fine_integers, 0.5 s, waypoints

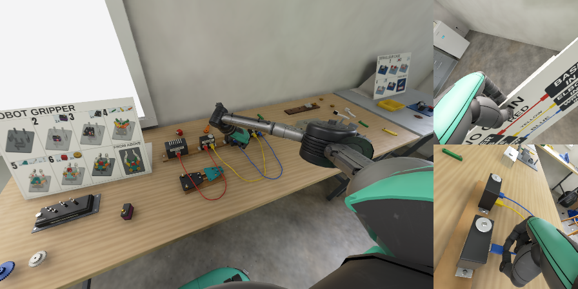R 551 -334 28, 12 -3 -99, -25 -97 0, 0, tips 15 38 107, 19 51 109, 7 44 67, -10 42 59, -21 41 53. L 104 623 380, -7 -14 -99, -45 -88 15, 0, tips 14 -38 124, 17 -51 125, 4 -51 124, -13 -48 122, -27 -53 109. Base. Camera 111 -32 534, 66 -29 -69, -38 -93 3
55103,-33419,2848,30970,-3971,1884,0,1490,3837,10658,1901,5122,10868,679,4376,6652,-988,4188,5902,-2131,4087,5337,10449,62323,38028,29097,-7008,-520,0,1368,-3809,12447,1678,-5092,12539,401,-5071,12426,-1317,-4810,12186,-2727,-5336,10888,0,0,0

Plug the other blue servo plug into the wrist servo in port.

55865,-33445,2890,30980,-3963,1906,47,1786,4288,10459,1932,4733,10643,674,4429,6632,-999,4178,5887,-2133,4087,5252,10424,62290,38131,29101,-7008,-524,0,1641,-5809,11648,1981,-3489,11847,419,-4847,12297,-1259,-4583,12085,-2743,-5348,10893,11,-3,2
